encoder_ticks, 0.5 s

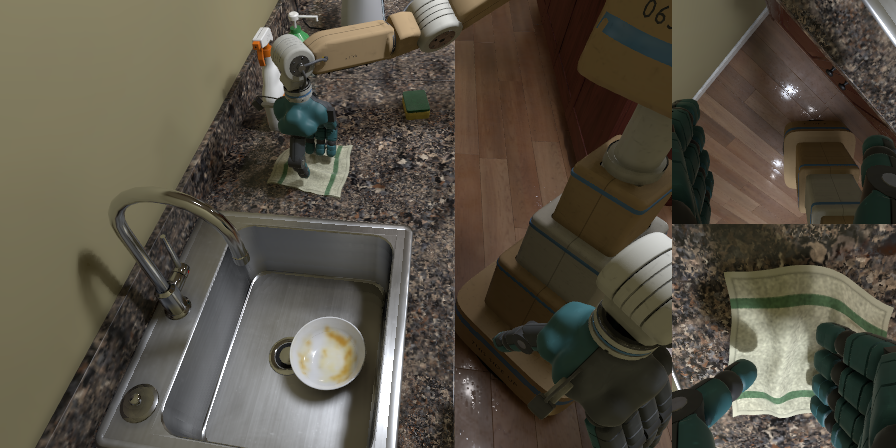R joints 39 35 55 -149 97 -47, 599 -483 923, 0 0 -100, -79 -62 0, 58, tips 0 -42 180, 43 42 183, 14 42 183, -14 42 183, -43 42 183. L joints 53 15 64 18 -115 99, 652 242 1037, 0 0 -100, 0 -100 0, 156, tips 0 97 180, 43 -93 183, 14 -93 183, -14 -93 183, -43 -93 183. Torso joints 629. Camera 974 258 1650, -32 -56 -77, -81 58 -8
2492,2450,2669,354,3153,1516,58,0,-42,180,43,42,183,14,42,183,-14,42,183,-43,42,183,2650,2221,2777,2249,741,3179,156,0,97,180,43,-93,183,14,-93,183,-14,-93,183,-43,-93,183,629

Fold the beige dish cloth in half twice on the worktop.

2489,2467,2712,372,3193,1318,60,0,-44,180,43,41,183,14,41,183,-14,41,183,-43,41,183,2650,2221,2776,2249,741,3179,156,0,97,180,43,-93,183,14,-93,183,-14,-93,183,-43,-93,183,629
